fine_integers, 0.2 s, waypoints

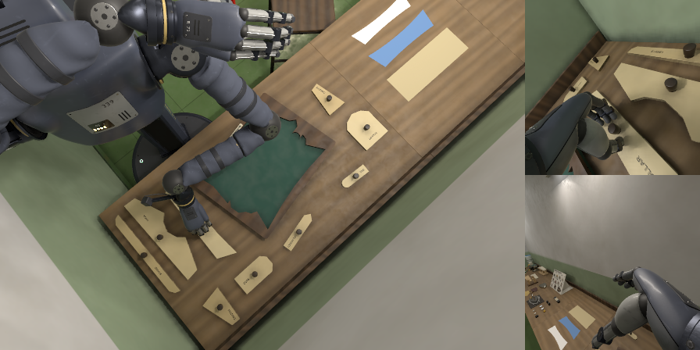R 210 352 699, -25 73 -64, 79 54 30, 96, tips 15 -12 123, 21 106 124, 4 106 125, -13 107 122, -28 104 102. L 391 32 27, 0 0 -100, -100 8 0, 35, tips 15 -22 124, 21 -72 125, 4 -72 126, -12 -73 122, -28 -75 109. Camera 524 212 1181, -15 8 -99, 43 91 1
21000,35181,69936,-9793,-22094,-8324,9600,1502,-1195,12310,2108,10566,12423,398,10620,12530,-1251,10670,12162,-2813,10438,10221,39126,3152,2723,-21325,23062,54,3525,1499,-2180,12432,2092,-7176,12531,408,-7232,12550,-1209,-7347,12151,-2751,-7487,10914

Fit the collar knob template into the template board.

21015,35183,69937,-9798,-22092,-8324,9600,1493,-1192,12310,2112,10562,12425,393,10616,12531,-1256,10666,12164,-2816,10434,10224,39135,3157,2719,-21325,23060,62,2551,1499,-2681,12432,2092,-6676,12531,408,-6733,12549,-1209,-6847,12152,-2751,-6987,10914
